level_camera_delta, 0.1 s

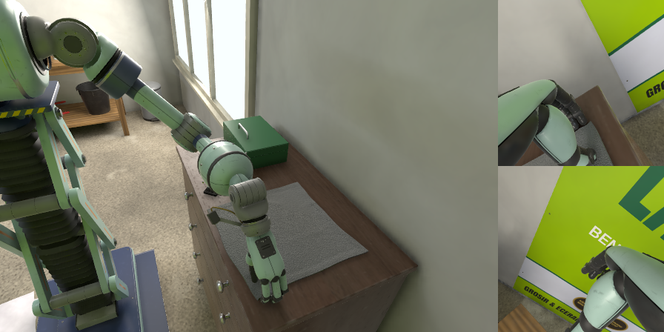R -377 103 293, 0 100 0, 39 0 -92, 96, tips 15 -12 123, 21 106 124, 4 106 125, -13 107 122. L 37 593 371, 0 100 1, -45 -1 89, 36, tips 15 -19 124, 21 -69 125, 4 -70 125, -12 -69 122. Camera 609, 1 57 82, 100 -2 0

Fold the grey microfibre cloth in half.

R501500500 L500505500500500500482t500495500i500504500m500504500r500505500
